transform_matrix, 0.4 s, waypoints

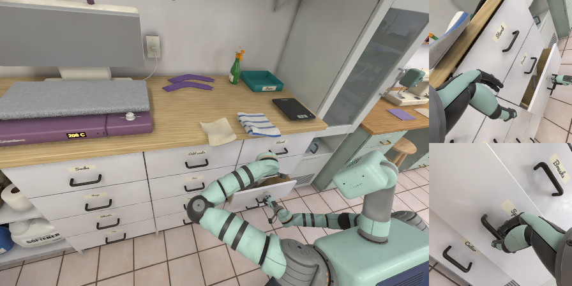R 625 -84 54, 50 0 -87, 87 0 50, 6, tips 13 33 104, 18 52 106, 3 50 106. L 579 121 464, 5 -2 -100, -90 42 -5, 52, tips 13 -7 105, 18 -72 106, 3 -72 105. Base. Camera 106 561 1133, 69 -29 -66, -28 -95 13
right matrix: 0.003 0.866 0.500 0.625 1.000 -0.002 -0.003 -0.084 -0.001 0.500 -0.866 0.054; gripper: 0.006; thumb: 0.013 0.033 0.104; index: 0.018 0.052 0.106; middle: 0.003 0.050 0.106
left matrix: -0.424 -0.904 0.048 0.579 -0.906 0.424 -0.024 0.121 0.001 -0.053 -0.999 0.464; gripper: 0.052; thumb: 0.013 -0.007 0.105; index: 0.018 -0.072 0.106; middle: 0.003 -0.072 0.105
base: 0.000 0.000 0.000

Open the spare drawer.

right matrix: 0.004 0.865 0.502 0.535 1.000 -0.003 -0.003 -0.083 -0.001 0.502 -0.865 0.054; gripper: 0.000; thumb: 0.015 0.053 0.095; index: 0.017 0.037 0.100; middle: 0.004 0.041 0.102
left matrix: -0.424 -0.904 0.048 0.578 -0.906 0.423 -0.023 0.121 0.000 -0.053 -0.999 0.464
